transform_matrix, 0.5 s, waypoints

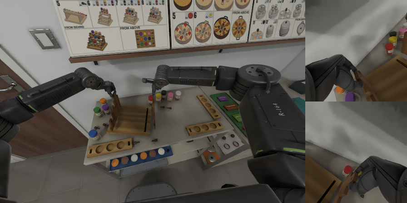R 600 -65 200, -4 19 -98, 99 -14 -7, 11, tips 12 20 104, 14 51 105, 6 36 54, -8 34 49, -18 34 44. L 613 173 196, -10 -19 -98, -98 16 7, 11, tips 12 -21 104, 13 -52 105, 6 -37 54, -8 -33 49, -18 -33 44. Base. Camera 135 -8 621, 68 -8 -73, -11 -99 0
right matrix: 0.149 0.988 -0.045 0.600 0.972 -0.138 0.190 -0.065 0.181 -0.072 -0.981 0.200; gripper: 0.011; thumb: 0.012 0.020 0.104; index: 0.014 0.051 0.105; middle: 0.006 0.036 0.054; ring: -0.008 0.034 0.049; little: -0.018 0.034 0.044
left matrix: -0.143 -0.985 -0.101 0.613 -0.970 0.160 -0.185 0.173 0.199 0.071 -0.977 0.196; gripper: 0.011; thumb: 0.012 -0.021 0.104; index: 0.013 -0.052 0.105; middle: 0.006 -0.037 0.054; ring: -0.008 -0.033 0.049; little: -0.018 -0.033 0.044
base: 0.000 0.000 0.000

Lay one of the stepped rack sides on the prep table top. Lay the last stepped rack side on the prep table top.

right matrix: 0.142 0.989 -0.045 0.609 0.975 -0.132 0.177 -0.166 0.169 -0.069 -0.983 0.200; gripper: 0.000; thumb: 0.015 0.036 0.100; index: 0.016 0.037 0.100; middle: 0.006 0.037 0.053; ring: -0.008 0.035 0.047; little: -0.018 0.034 0.043
left matrix: -0.146 -0.985 -0.096 0.592 -0.970 0.162 -0.184 0.075 0.197 0.066 -0.978 0.196; gripper: 0.000; thumb: 0.014 -0.036 0.100; index: 0.015 -0.038 0.100; middle: 0.006 -0.038 0.052; ring: -0.009 -0.035 0.047; little: -0.018 -0.035 0.043
